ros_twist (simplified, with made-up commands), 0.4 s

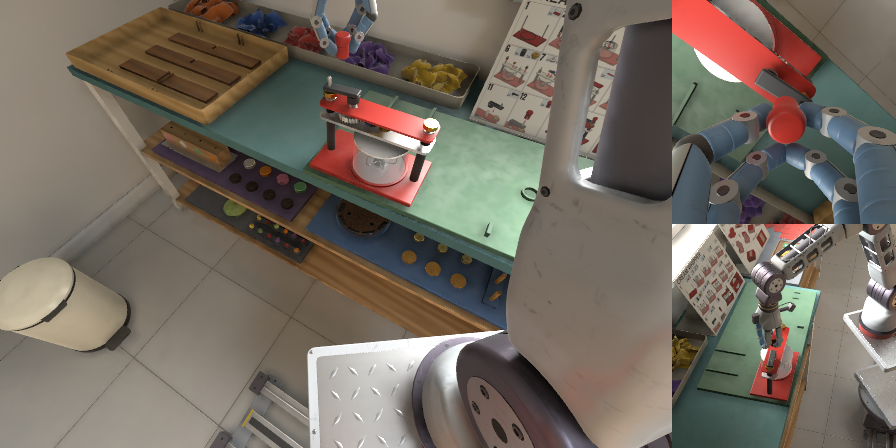R 853 127 274, 0 0 -100, -9 100 0, 15, tips 18 -14 146, 18 18 146, -18 7 146, -18 -4 147. Head -5 56. Camera 301 184 534, 55 -5 -83, -9 -100 0

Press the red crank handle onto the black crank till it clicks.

twist: {linear: {x: 0.039, y: 0.046, z: -0.075}, angular: {x: 0.01, y: -0.01, z: -0.02}}
gripper: {position: 0.001}
thumb: {thumb_x: 0.000, thumb_y: 0.000, thumb_z: 0.000}
index: {index_x: 0.000, index_y: 0.000, index_z: 0.000}
middle: {middle_x: 0.000, middle_y: 0.000, middle_z: 0.000}
ring: {ring_x: 0.000, ring_y: 0.000, ring_z: 0.000}
head: {pan: 0.00, tilt: 0.00}
